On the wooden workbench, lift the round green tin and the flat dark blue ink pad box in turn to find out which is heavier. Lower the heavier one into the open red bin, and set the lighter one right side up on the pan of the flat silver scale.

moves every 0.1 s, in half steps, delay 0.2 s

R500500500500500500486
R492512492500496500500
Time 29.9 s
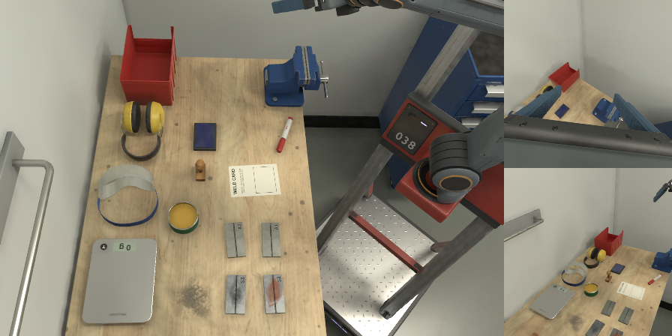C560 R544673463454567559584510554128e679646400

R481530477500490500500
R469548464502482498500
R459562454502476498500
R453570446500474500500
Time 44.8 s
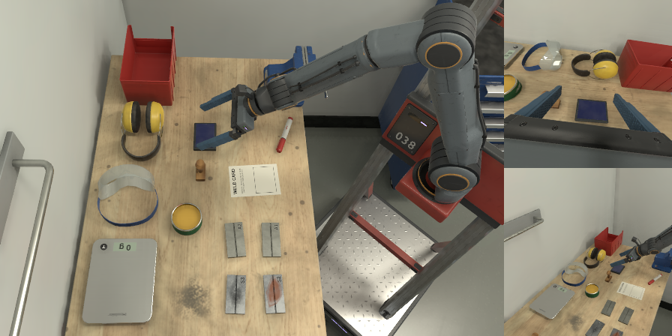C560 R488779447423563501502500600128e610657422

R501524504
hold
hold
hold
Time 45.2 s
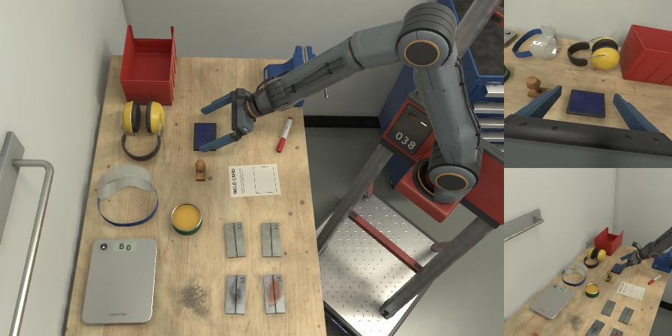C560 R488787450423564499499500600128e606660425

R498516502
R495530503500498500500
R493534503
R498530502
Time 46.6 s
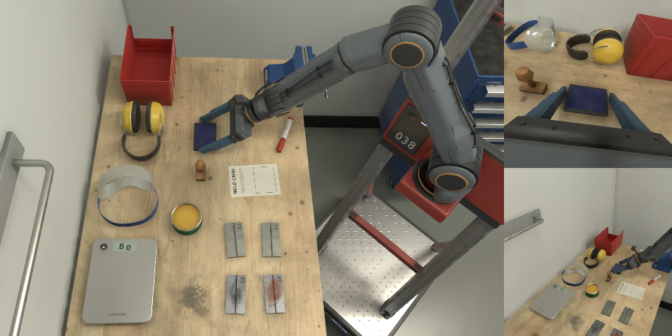C560 R487795450423564499498500600100e601664427

R500500500
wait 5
R500478500
R500456500
R500438500
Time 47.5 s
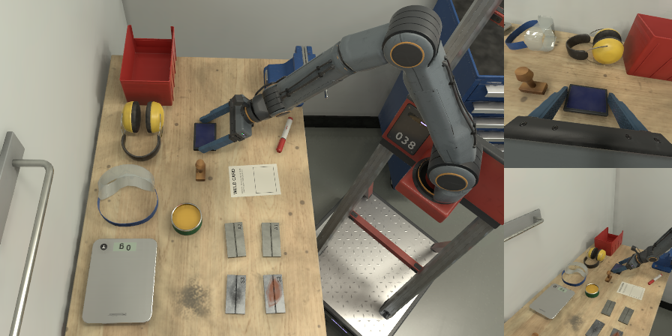C560 R487793450423564499498500600099e602663427

R500434500
R502442500
R500460500
R500478500
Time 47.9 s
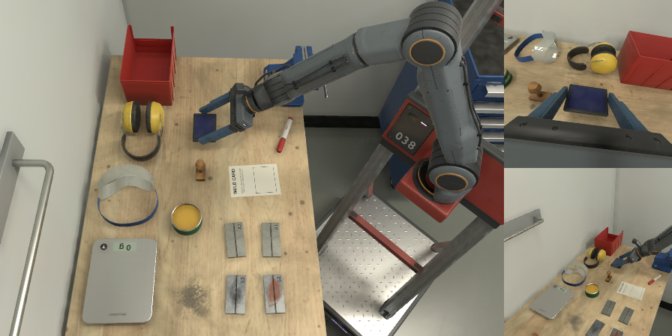C560 R487779450424564499498500600099e610657423

R500492500
hold
hold
hold
hold
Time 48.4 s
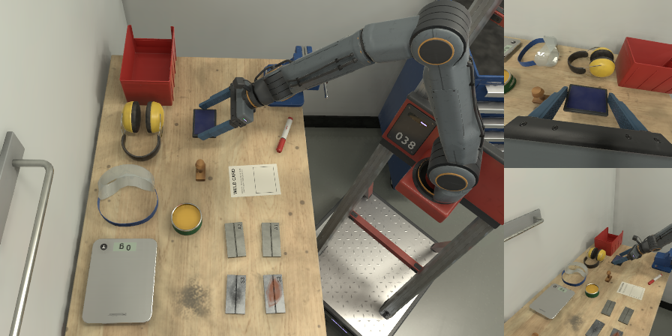C560 R487777450424564499498500600099e612656423

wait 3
R500524500
R500550500
R498562500
R500560500
R500552500
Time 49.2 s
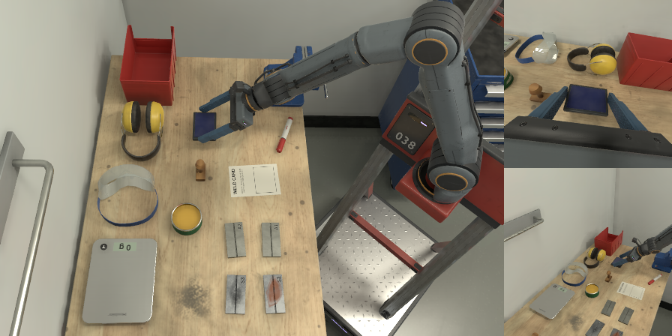C560 R487786450423564499498500600099e606660425

R502538500500500500527
R502518500
hold
R500500498
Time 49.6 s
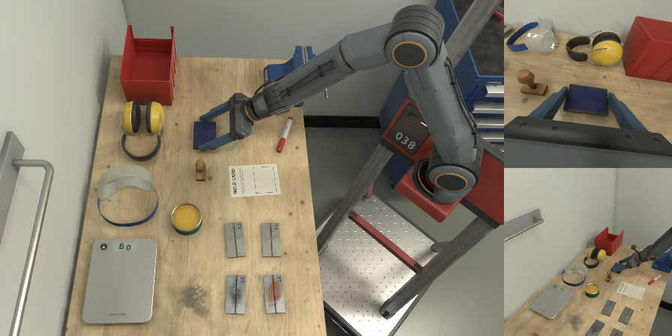C560 R487794450423564499498500600099e601664427

hold
R500500500
hold
hold
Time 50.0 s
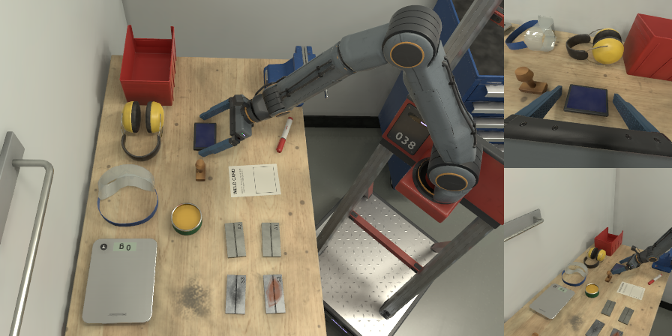C560 R487795450423564499498500600126e601664427

hold
R500474500500504502500
R500446500500508502500
R499422494502508502500
R498414481502506500488
R496426448503496497500
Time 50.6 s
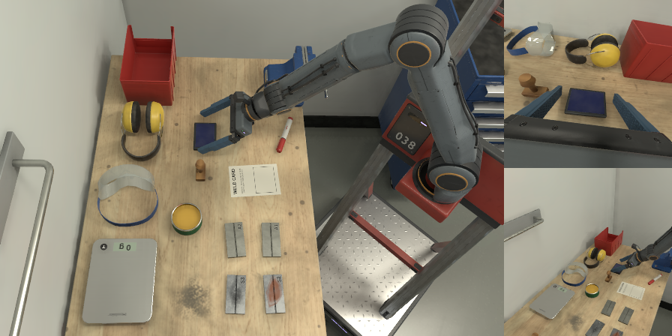C560 R487784450422563502502499600126e607659423

R490450418503486495500
R488474401504478493500
R489488395502474492500
R489498395500472492500
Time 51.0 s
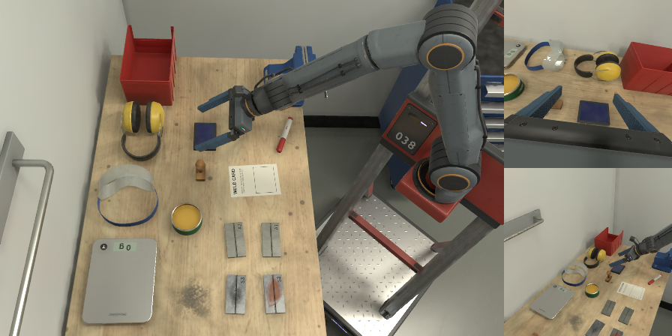C560 R485772434425566497494497600114e615654415

R491502395500470492500
R491502395500468490500
R492502393500468490500
R492506393501470488500
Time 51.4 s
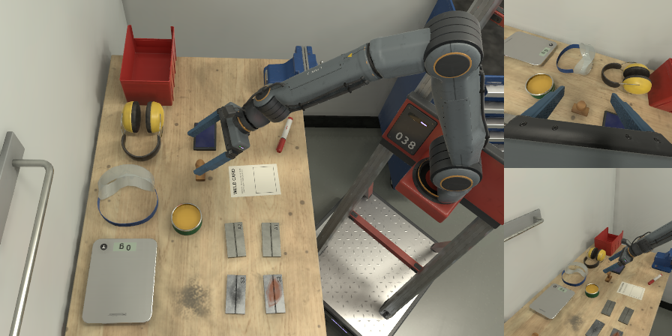C560 R483772414431570484475497597114e613654411

R492510393503474486500
R494518400503480486500
R495528415503486486500
R496536444502494490500
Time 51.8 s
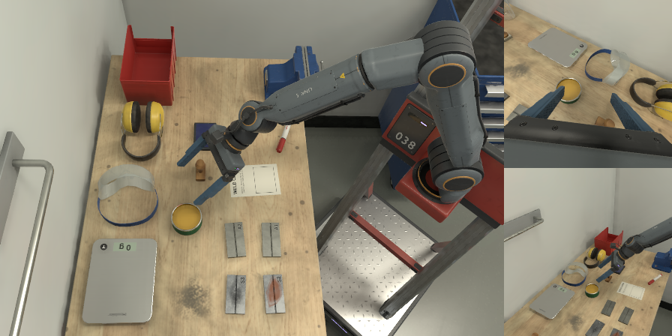C560 R481774390442577473455498589114e607657405

R498538471501500494500
R498522489
R498508498500500498500
hold
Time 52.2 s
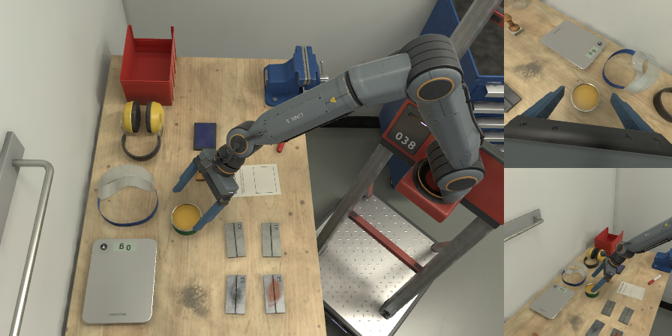C560 R480782379449581472452500588114e602660402

hold
R495520497
R490542491
R492550492
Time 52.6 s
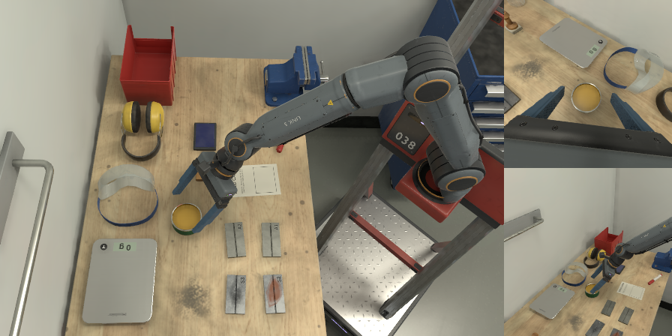C560 R480782379449582472452500588114e600661402

R497538497
R500524500
hold
hold
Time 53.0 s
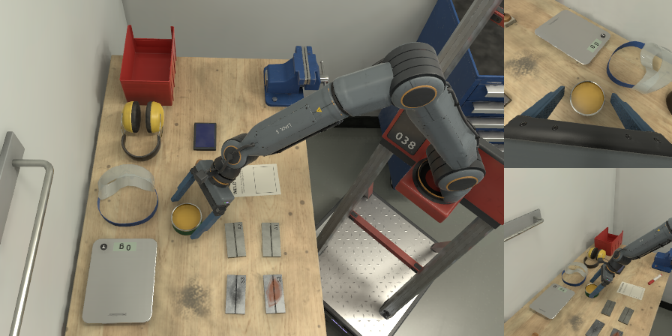C560 R479792378449582472452500588114e595665401

R500500500500500500460
R500500500500500500460
R500500500500500500460
R500500500500500500464
hold
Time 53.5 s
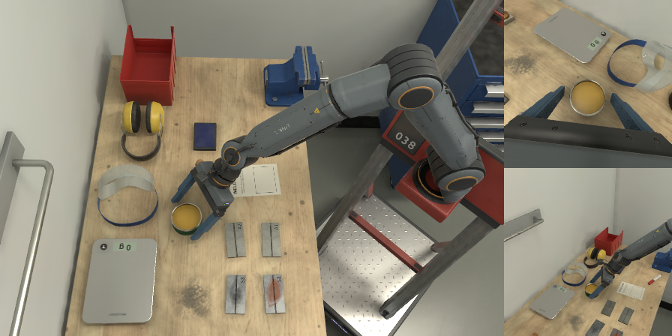C560 R479792378449582472452500588096e595665401

hold
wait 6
R499476506500498502500
R496448509500496502500
R494422515498494502500
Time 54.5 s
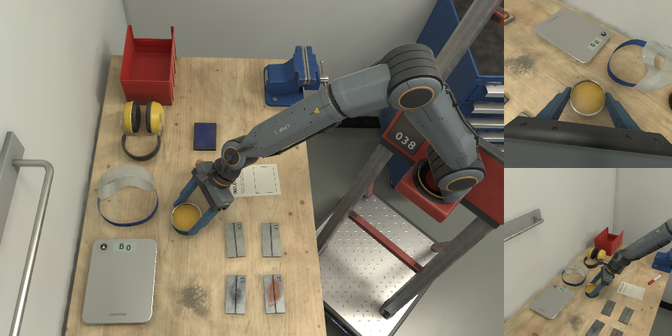C560 R479792378449582472452500588083e596664401

R494408519497494503500
R494400527499494504500
R490404533500496502500
R484416550498502502500
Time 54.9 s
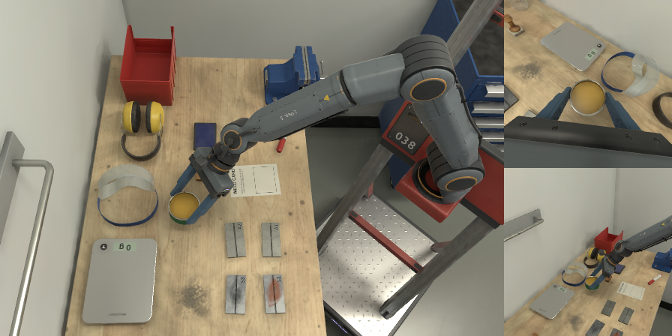C560 R478774382449580469448500585083e604659404

R480428567500506502500
R477448583500510500500
R473466592500512500500
R471484598500514500500
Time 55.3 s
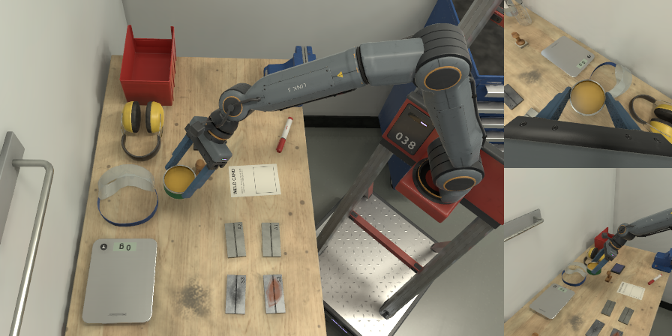C560 R473756397448580470451500587083e608657409

R471494600502514500500
R470498602502514498500
R472498602500516498500
R472500602500516500500
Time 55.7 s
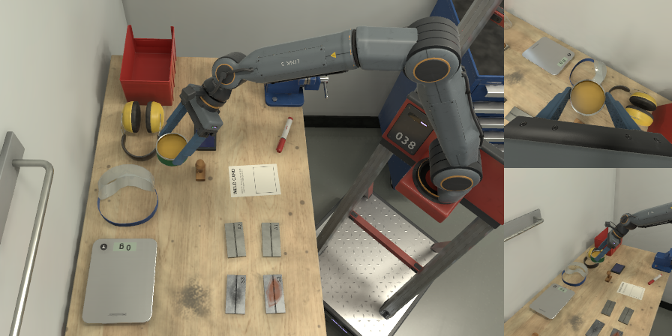C560 R467754419446580476460500591083e603660416

R471500600502514500500
R471498600502514500500
R473498600502514500500
R472498602502514498500
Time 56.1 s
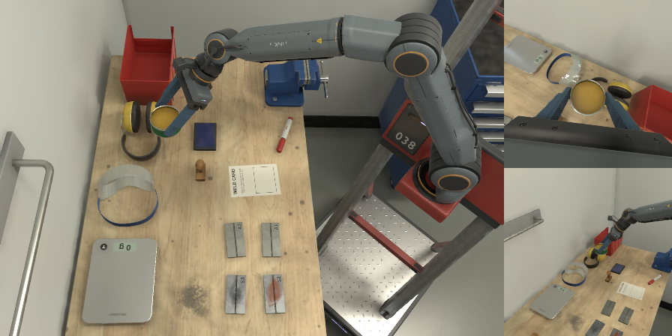C560 R462754439444581481469501595083e598665423

R470498602500514498500
R473500600500514500500
R473500600502514500500
R471498600502514500500
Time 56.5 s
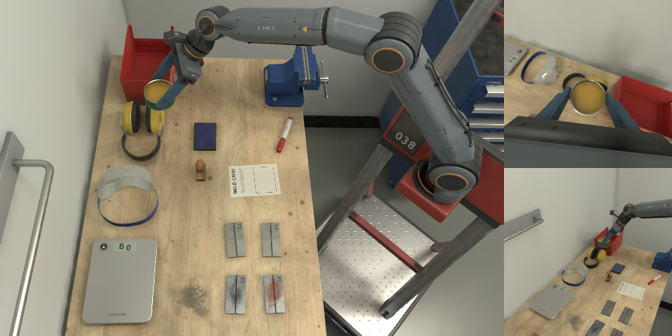C560 R455754465444582488480501598083e591673433

R471500600502512500500
R474502595502512502500
R476502587502512502500
R480500569502508502500
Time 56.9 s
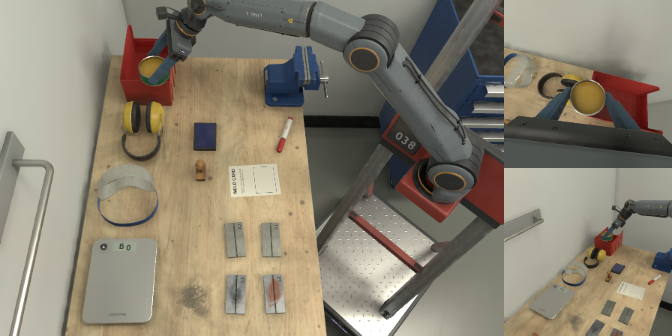C560 R450754484443582493488500599083e583686442

R487502548502506500500
R495500523
R498498508
R500498502500500502500
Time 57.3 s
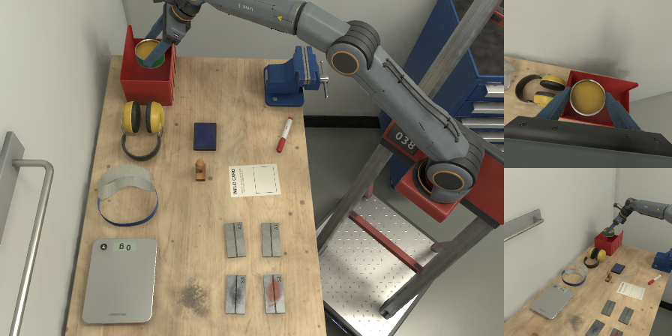C560 R446755498443582497494499600083e579695448

hold
hold
hold
hold
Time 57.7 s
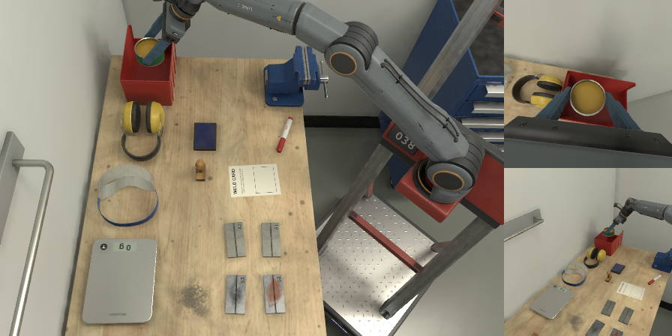C560 R446755498442582497494499600083e579695448

R500524500497500495500
R500550500496500491500
R500570502494500488500
R502572500493500486500
R502578502493498486500
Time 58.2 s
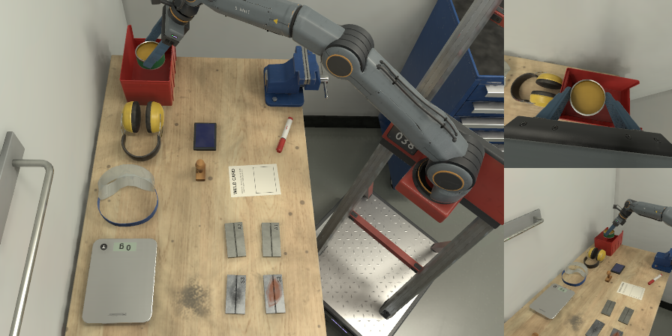C560 R446763498446584496494502600083e576702450

R502570502494498488500
R502552502497500493500
R500542500498500498500
R500534500
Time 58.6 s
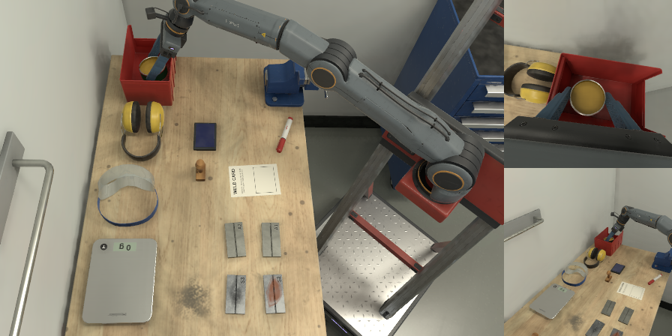C560 R447779499455589491494507600083e571717453

R500536500
R500534500
R500530500500500498517
R500518500
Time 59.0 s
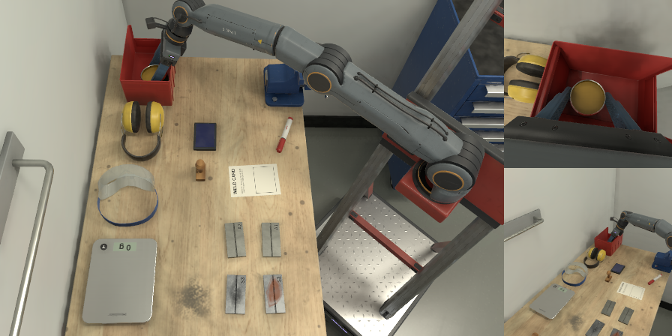C560 R446787499455589491494507600083e570718453

R500504498
hold
hold
hold
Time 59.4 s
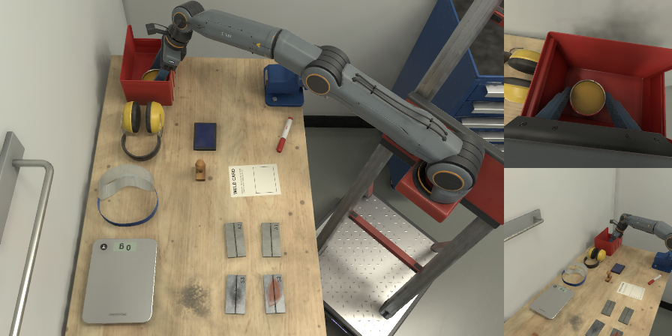C560 R446790499456589491494507600100e570720453

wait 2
R500474500
R500448500
R502428500501500504500
R502422498503500507500
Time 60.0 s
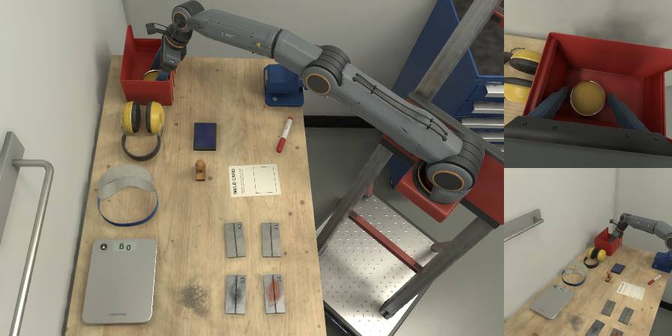C560 R446785499456589491494507600100e570719453

R504406499506500512500
R505402495507500516528
R518406484506496518500
R530428466504490517500
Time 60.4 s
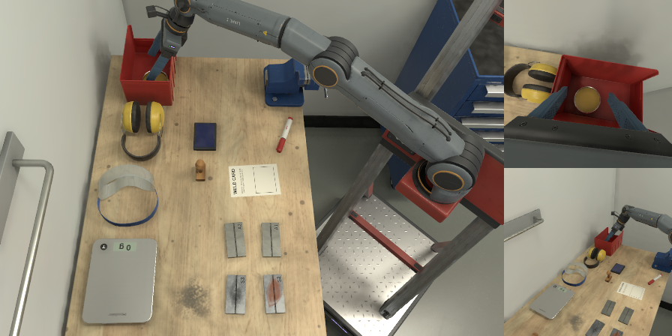C560 R447768499449586493494504600100e576702450

R545462447500484516500
R559494431498480516500
R564520426496484516500
R564534426497490514500
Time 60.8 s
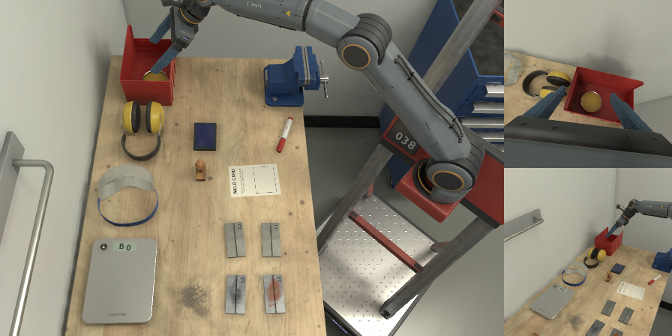C560 R456756487438577489482500598128e590679443

R559546429497496512500
R556550433497504512500
R552552442498512510500
R548548452498516508500
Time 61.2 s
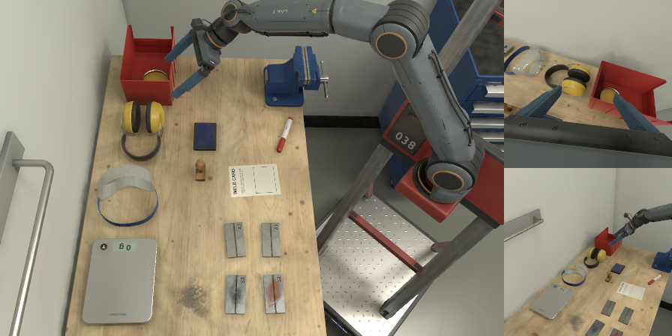C560 R468763473431571486479499598128e602666435

R543544456499518506500
R540542460500516502500
R540542460500512500500
R540544460500508500500
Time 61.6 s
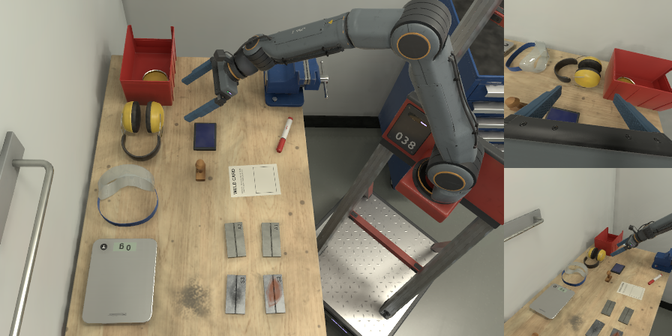C560 R478773463425566494492499600128e607661429

R538542459498506502500
R534542461
R525536471500500502500
R517528481500500502500
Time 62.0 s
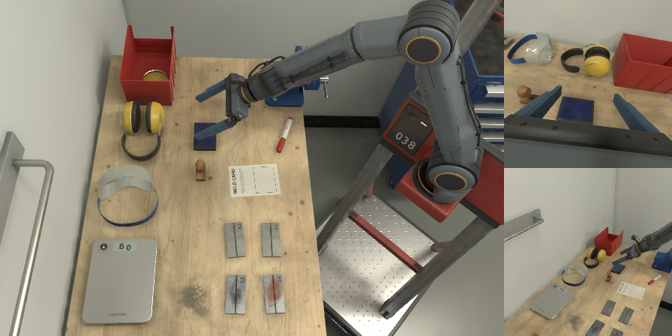C560 R487784453424565499498500600128e607659425

R508516492
hold
hold
hold
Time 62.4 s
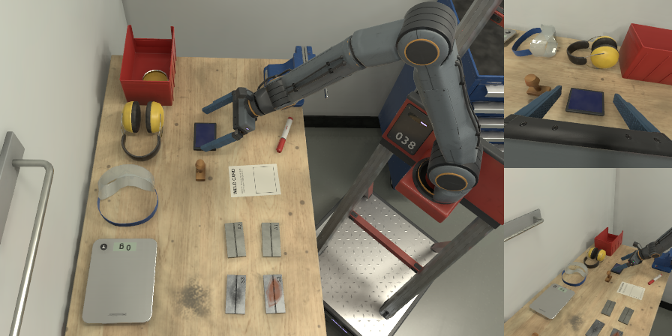C560 R489787451423564499498500600128e606660425

R492514500
R487528501
R490534500
R496528499
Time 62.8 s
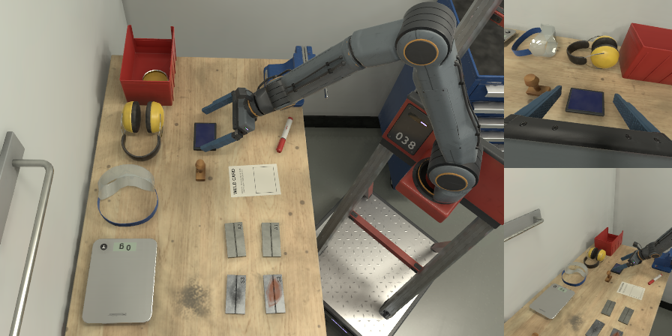C560 R488790451424565499498500600128e604662426

R498516500
hold
R500500500
R500500500500500500460
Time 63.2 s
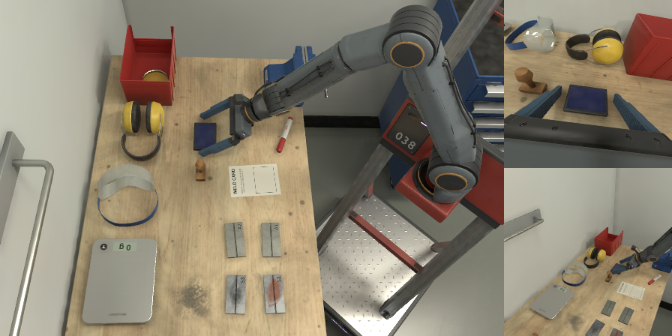C560 R487795451424564499498500600128e601664427

R500500500500500500460
R500500500500500500460
R500500500
R500498500500500500475
hold
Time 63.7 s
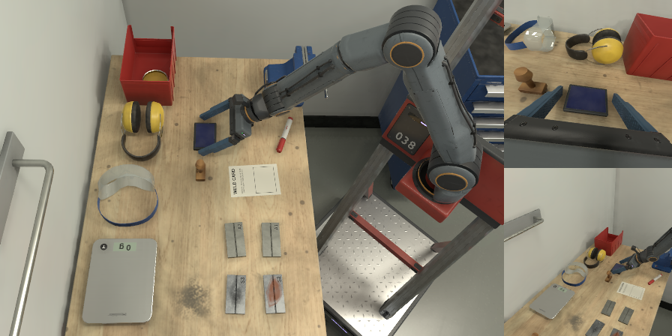C560 R487795451424564499498500600101e601664427

hold
R500500500
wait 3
R497474493
R493446484502502502500
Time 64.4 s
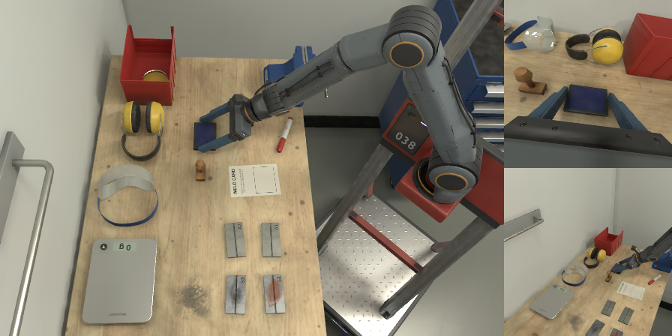C560 R487795451424564499498500600099e601664427

R491422475502504502500
R487412466502504502500
R479414448502498502500
R471432428502492502500
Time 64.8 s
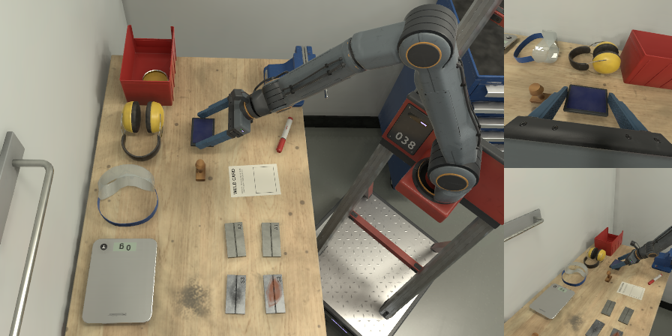C560 R485779446422563501501499600099e609657421

R465454412500488502500
R461470403500482502500
R460486398500478502500
R461494395498478502500
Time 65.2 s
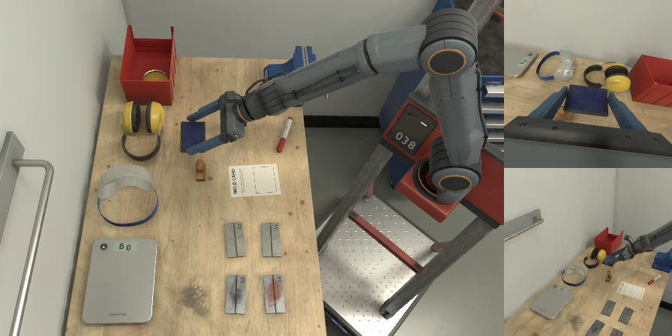C560 R477768427422563495492498600099e612655414

R461498395498478500500
R460500396498476500500
R460498396498476500500
R462498397500478500500
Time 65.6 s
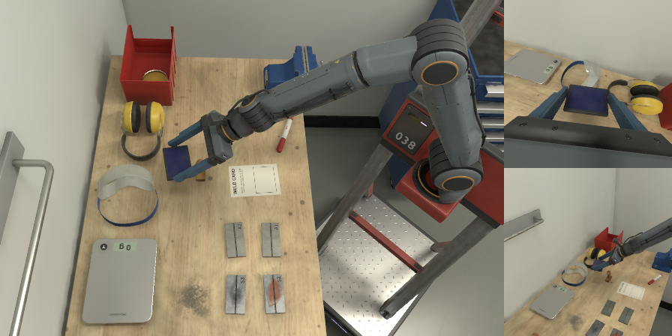C560 R468767404424563481475499597099e606658409

R463498395500480502500
R461500395498478502500
R460498396498478500500
R462498397500480500500
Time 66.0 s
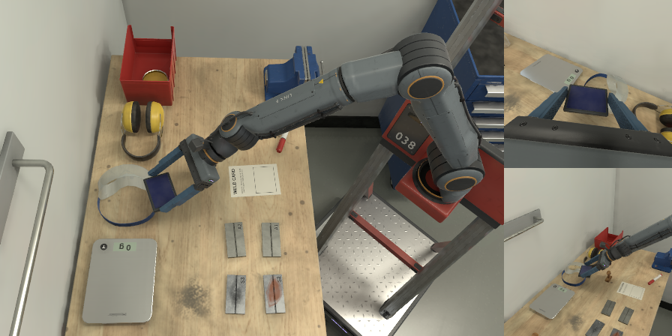C560 R458768378429563467457499590099e598663403

R462500397500480502500
R462504397498482502500
R462510399498484500500
R463518401500484500500
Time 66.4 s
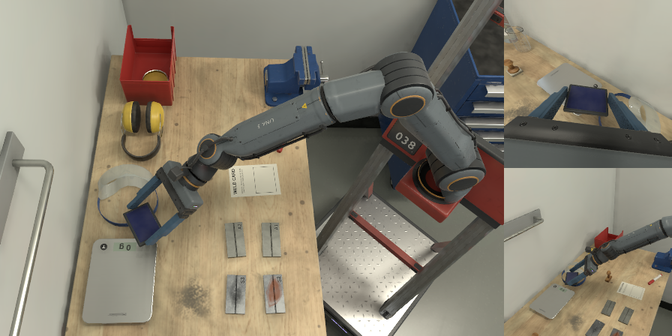C560 R451768358434563458446500584099e589670397

R467534412500486500500
R470544423500490498500
R477542441
R484530461500496500500
